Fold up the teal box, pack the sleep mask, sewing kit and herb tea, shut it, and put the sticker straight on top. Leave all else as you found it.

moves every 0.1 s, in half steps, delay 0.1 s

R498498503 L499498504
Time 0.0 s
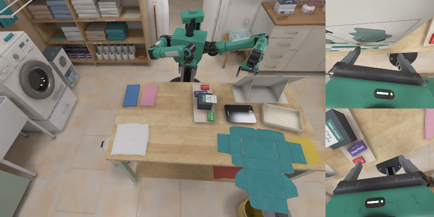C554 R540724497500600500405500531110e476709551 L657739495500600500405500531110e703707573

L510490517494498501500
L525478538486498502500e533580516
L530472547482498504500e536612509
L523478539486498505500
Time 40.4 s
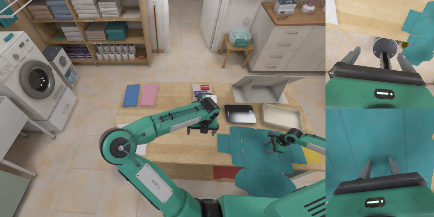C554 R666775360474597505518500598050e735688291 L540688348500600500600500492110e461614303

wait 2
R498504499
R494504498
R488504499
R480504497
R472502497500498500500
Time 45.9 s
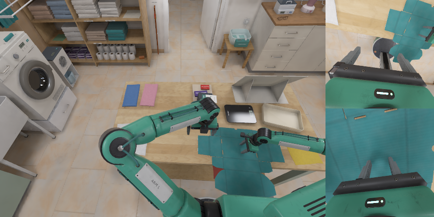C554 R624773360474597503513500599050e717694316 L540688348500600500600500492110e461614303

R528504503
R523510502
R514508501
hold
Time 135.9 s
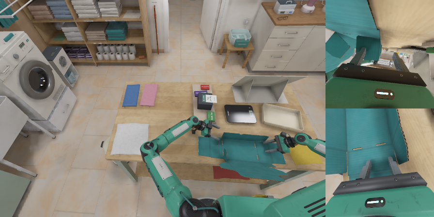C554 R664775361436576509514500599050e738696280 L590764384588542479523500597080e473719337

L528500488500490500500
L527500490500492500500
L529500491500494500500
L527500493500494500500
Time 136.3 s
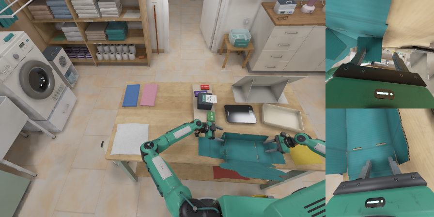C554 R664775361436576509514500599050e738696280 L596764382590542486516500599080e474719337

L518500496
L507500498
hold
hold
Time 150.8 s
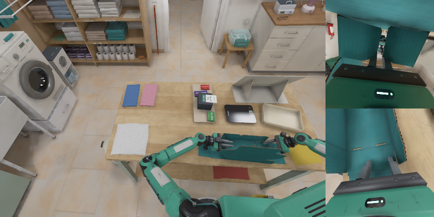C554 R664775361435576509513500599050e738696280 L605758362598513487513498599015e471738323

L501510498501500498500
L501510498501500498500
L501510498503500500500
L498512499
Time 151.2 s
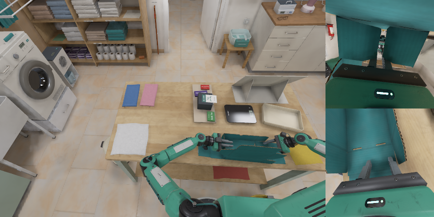C554 R664775361435576509513500599050e738696280 L605758362598513487514496599015e471738323

hold
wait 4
L500512497501500498500
hold
hold
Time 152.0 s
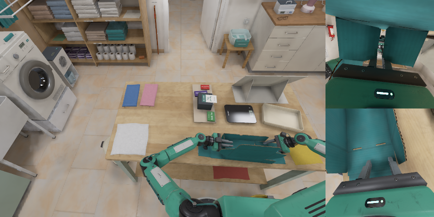C554 R664775361435576509513500599050e738696280 L605758362598513487514495599014e472738323

R521492491
R544468487497502498500
R549450484494508501500 L498512496
R542450479489514505500 L498514496
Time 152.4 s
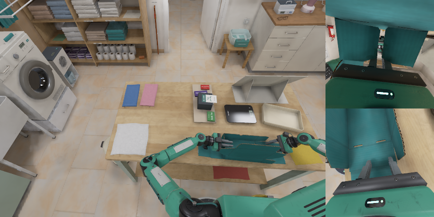C554 R668772360436576508514501599050e740695277 L605758362598513487514495599014e471738323

R535452479483520507500
R532456479477526511500
R531460481476528510500 L497516498
R530462480476526510500
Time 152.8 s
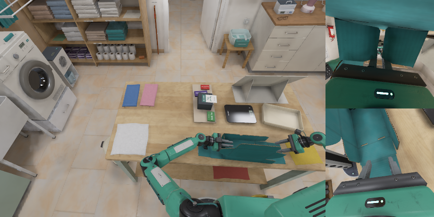C554 R678761355433573509530516594050e743689266 L605759362598513487514495599014e471739322

R519474481476526510500
R506488485473524510504
R501494486473524510500
R501494486473524510500
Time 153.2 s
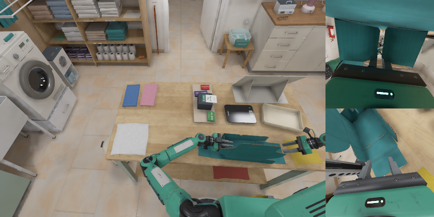C554 R681756352429570509545535582055e744688261 L605759362598513487514494599014e471739322

R501494486473524510500
R501496486471524509500
R501496486473524507500
R501494486474524508500
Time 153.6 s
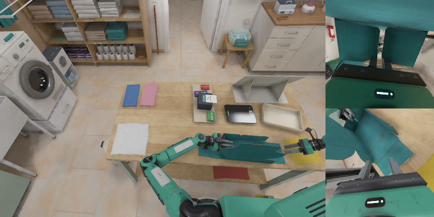C554 R682755349426567508555554563054e744687259 L605759362598513487514494599014e471739322

R501494486473524510503
R502494484473524510500
R502494484474524508497
R501494486474524508500
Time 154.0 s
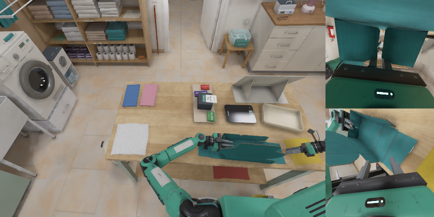C554 R683754345423563509561568541057e745686255 L605759362598513487514494599014e471739322

R501494486473524510500
R501494486473524510500
R499496484471522509500
R497498483471522509500
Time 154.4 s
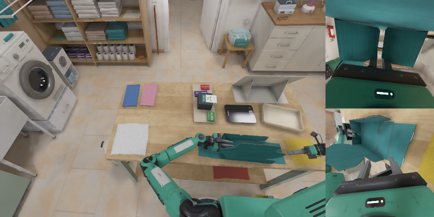C554 R683753342420560511560578515055e745685252 L605759362598513487514494599014e472739322

R496502482471520509500
R494504481469518509505
R491504481469518509500
R491502481470520510500
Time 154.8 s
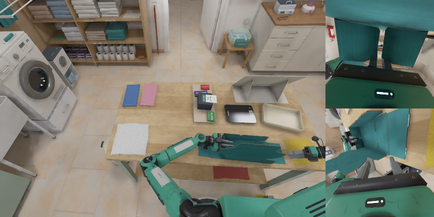C554 R683754339418556509555583488060e745685250 L605759362598513487514494599014e472739322

R493502480470520510500
R493504480469518509500
R493504483470518508500
R493502483470518508500
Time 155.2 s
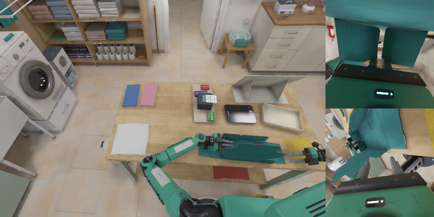C554 R681755335415552509546581462060e745685248 L605759362598513487514494599014e472739322

R493502483470520510500
R493504483470520510500
R493504483469518509500
R491504481469518509500
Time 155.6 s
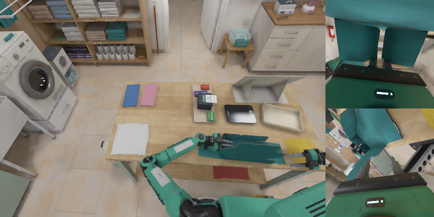C554 R680756331413548510533572439060e745684246 L605759362598513487514494599014e472739323

R491504481469518509500
R493504483470518510506
R490506483470518510500
R484510481467516511500
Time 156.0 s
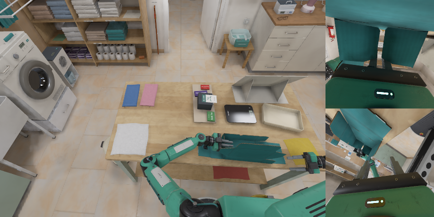C554 R679757327411544511518558421066e745683244 L605759362598513487514494599014e472739323

R480512480467514511500
R480512480469514512500
R480510480468514514500
R481510481469512512504
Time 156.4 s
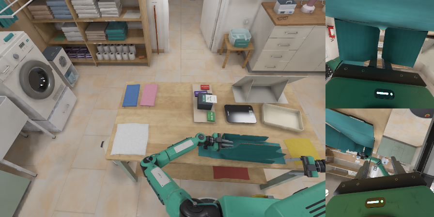C554 R675760323408538512504538408066e745684245 L605759362598513487514494599014e472739323

R488506489481508506500
R495502496493502502497
R498500499500500500500
hold
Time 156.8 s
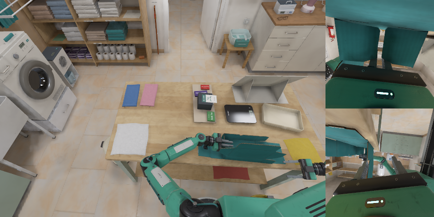C554 R673761322407535511499527404067e745684245 L605759362598513487514494599014e472739323

hold
hold
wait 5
R497498500e500504500
Re500504500
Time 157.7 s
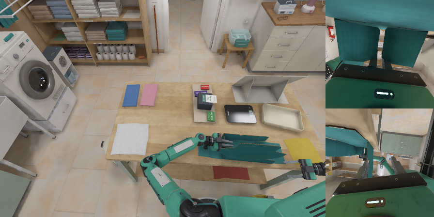C554 R673761322407535512499527404067e745685245 L605759362598513487514494599014e472739323

hold
hold
Re499502502
Re499502502
Re499502502
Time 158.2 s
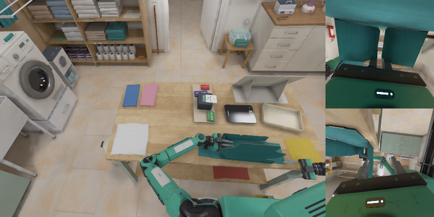C554 R673761322407535511499527404067e745685245 L605759362598513487514494599014e471739323

Re499500502
Re499500502
Re499502502
Re499502502
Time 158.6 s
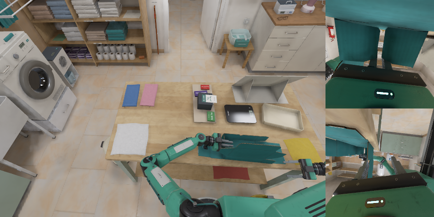C554 R673761322407535512499528404067e745685245 L605759362598513487514494599014e471739323

Re499502502
Re499500502
Re499502502
Re498530479
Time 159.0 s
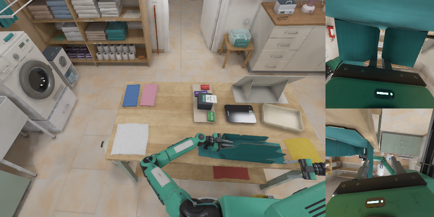C554 R673761322407535512499527404067e745685245 L605759362598513487514494599014e471739323

Re497538473
Re494548464
Re492560450
Re488578435
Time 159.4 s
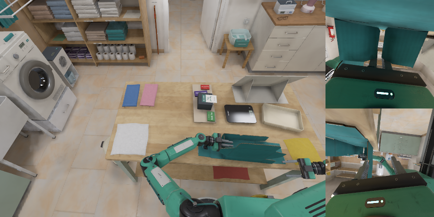C554 R672760322407535510500527404067e745686245 L605759362598513487514494599014e471739323

Re484594419
Re477604406
Re471610397
Re463614394
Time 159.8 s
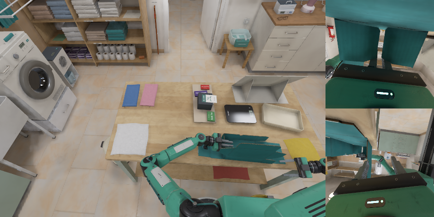C554 R668761323406533507503528404067e743698241 L605759362598513487514494599014e472739323

Re459614403
R524500490498508496505e461594432
R496502492488506503500e476552472
R480506490476510510500
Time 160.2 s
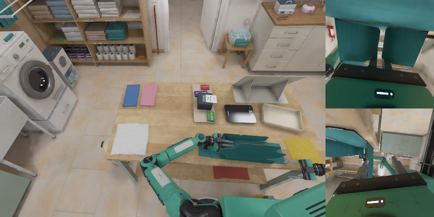C554 R673761321407535512497524403072e736716226 L605759362598513487514494599014e472739323

R472512487472514512500
R461512489475518511500
R445512494477520511500
R432514498483522510500
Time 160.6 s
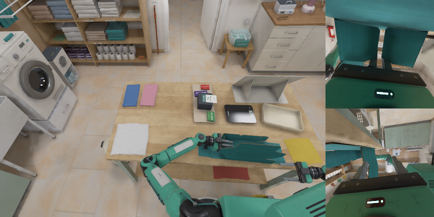C554 R665764319406529517483504401072e735718224 L605759362598513487514494599014e472739323

R450510501491516506503
R478502499
R497498500500502500495
hold
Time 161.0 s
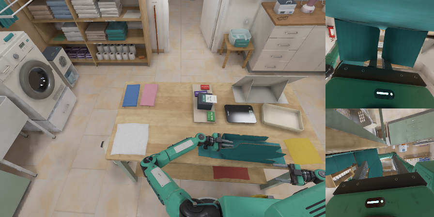C554 R658766319407528523476499403074e733720222 L605759362598513487514494599014e472739323

hold
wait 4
R499500502
hold
R497500500
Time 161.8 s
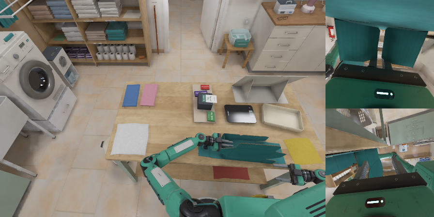C554 R659766319407527523476499403070e733720222 L605759362598513487514494599014e472739323

hold
hold
R497498515500494503500
R496498529502488507500
R496496536501486508500
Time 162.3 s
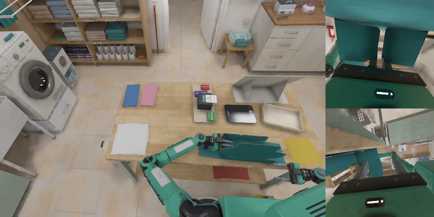C554 R658766321406526520479499402070e733721224 L605759362598513487514494599014e472739323

R495498534501488508505
R492498531501492506500
R486500532
R480500530
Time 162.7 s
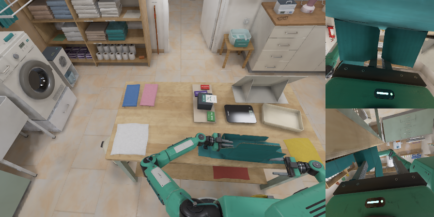C554 R657766328403521513487499401074e731730233 L605759362598513487514494599014e472739323

R474500528501500498504
R471500523
R469498519
R467498515
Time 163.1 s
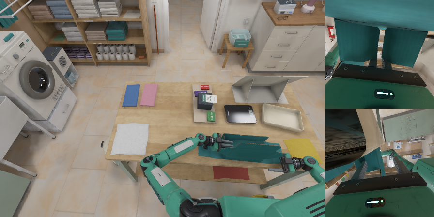C554 R652766335403521513487500401078e728735240 L605759362598513487514494599014e472739322

R463498513
R461498509
R463498507500500500505
R469498512
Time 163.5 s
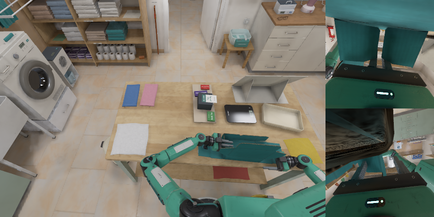C554 R644766337403521513487500401083e726739243 L605759362598513487514494599014e472739322

R477500518500500500479
R480498517
R478498514500500500471
R478498506
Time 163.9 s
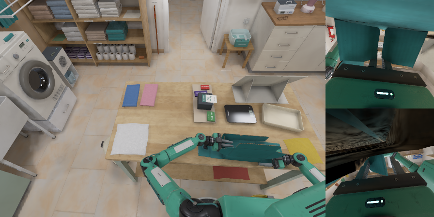C554 R640766341403521513487500401047e724742247 L605759362598513487514494599014e472739323

R481500499500500500488
R486500492
R492500487500500500486
R495498486
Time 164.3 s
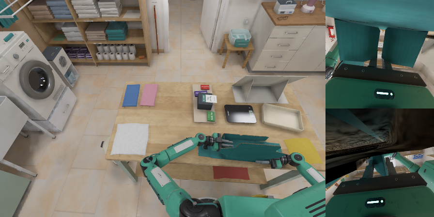C554 R637766340403521513487500401021e723743246 L605759362598513487514494599014e472739323

R497498488
R499498492
hold
R498500499
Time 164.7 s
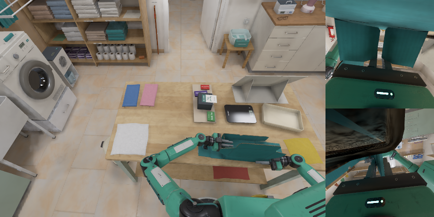C554 R637766338403521513487500401021e724742245 L605759362598513487514494599014e472739323

R498500499500500500488
hold
hold
hold
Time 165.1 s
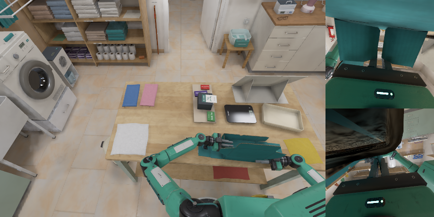C554 R637766338403521513486500401009e724742245 L605759362598513487514494599014e472739323

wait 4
R526498494
R555496493501498498512
R571494490500498497500
R572494496498498496513
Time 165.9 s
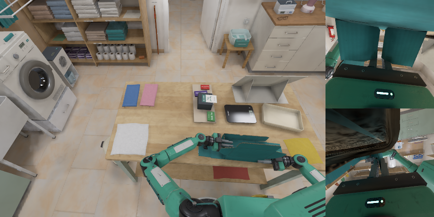C554 R644765337403521513487500401021e727738242 L605759362598513487514494599014e472738322

R568496505499500494500
R564496517499500494500
R559496528499498494500
R553496536
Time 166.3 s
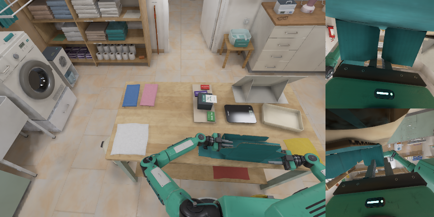C554 R659765339404525513487500401024e730733243 L605759362598513487514494599014e472739322

R545498543501498496500
R540500551499496494503
R537500554
R534500555500496497500
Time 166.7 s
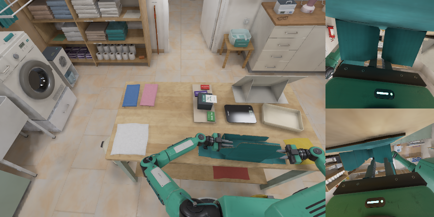C554 R669764349405528510489500401027e729735253 L605759362598513487514494599014e472739322

R524500559500496497500
R512500565500496497500
R506500566500496497500
R506500566500496497505
